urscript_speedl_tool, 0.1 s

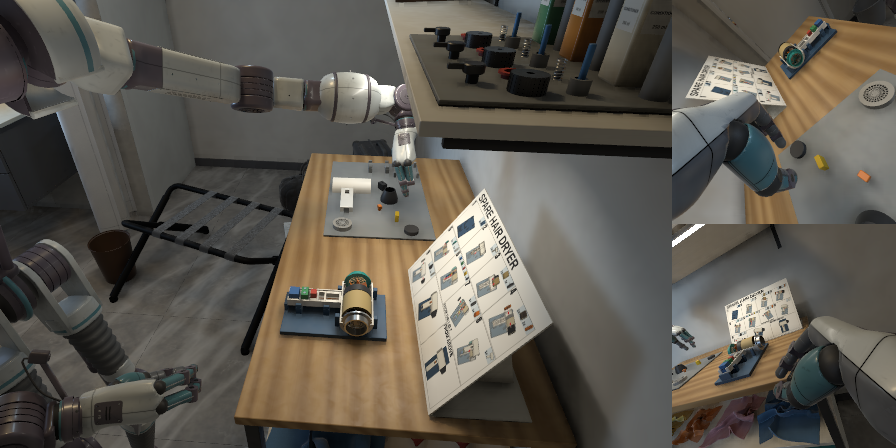R -271 662 481, 40 50 77, 92 -25 -32, 6, tips 22 45 153, 30 71 155, 6 71 154. L 221 597 1109, 21 98 -3, 10 1 100, 23, tips 21 -28 153, 22 -88 155, 9 -54 93. Base. Camera 728, 1 56 83, 100 -2 0

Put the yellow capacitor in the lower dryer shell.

speedl(in_tool([0.000, 0.000, 0.000, 0.00, 0.00, 0.00]), a=5) # right
rq_move(241) # right
set_thumb([0.000, 0.000, 0.000]) # right
set_index([0.000, 0.000, 0.000]) # right
set_middle([0.000, 0.000, 0.000]) # right
speedl(in_tool([0.000, 0.000, 0.000, 0.00, 0.00, 0.00]), a=5) # left
rq_move(206) # left
set_thumb([0.000, 0.000, 0.000]) # left
set_index([0.000, 0.000, 0.000]) # left
set_middle([0.000, 0.000, 0.000]) # left
set_base([0.000, 0.000, 0.00])
